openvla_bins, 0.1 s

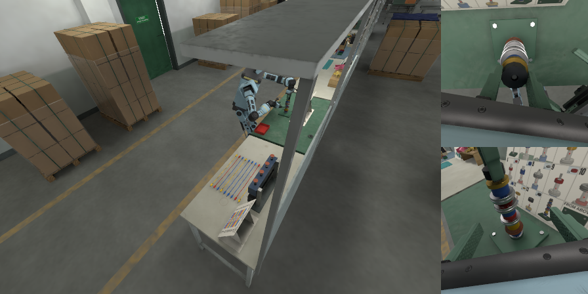R 782 -535 2322, 91 -5 41, 35 63 -69, 110. L 858 -614 2317, 6 71 70, -77 48 -42, 38. Base. Camera 2272, -7 -72 -69

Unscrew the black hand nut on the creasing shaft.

128 128 128 128 128 128 255 128 128 128 128 128 128 71 128 128 128
